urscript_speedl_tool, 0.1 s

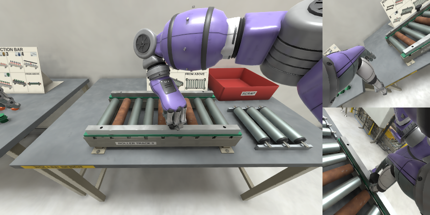R 36 250 244, 1 100 1, 49 0 -87, 28, tips 15 17 125, 15 77 126, 6 43 74, -10 40 66. L -386 167 163, 0 100 0, 0 0 -100, 96, tips 15 12 123, 21 -106 124, 4 -106 125, -13 -107 122. Base. Head 0 39. Camera 1199, 0 63 78, 100 0 0

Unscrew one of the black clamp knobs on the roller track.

speedl(in_tool([0.000, 0.000, 0.000, 0.00, 0.00, 0.00]), a=5) # right
rq_move(191) # right
set_thumb([0.000, 0.049, 0.000]) # right
set_index([0.000, -0.049, 0.000]) # right
set_middle([0.000, 0.000, 0.000]) # right
set_ring([0.000, 0.000, 0.000]) # right
speedl(in_tool([0.000, 0.000, 0.000, 0.00, 0.00, 0.00]), a=5) # left
rq_move(0) # left
set_thumb([0.000, 0.000, 0.000]) # left
set_index([0.000, 0.000, 0.000]) # left
set_middle([0.000, 0.000, 0.000]) # left
set_ring([0.000, 0.000, 0.000]) # left
set_base([0.000, 0.000, 0.00])
set_head([0.00, 0.00])
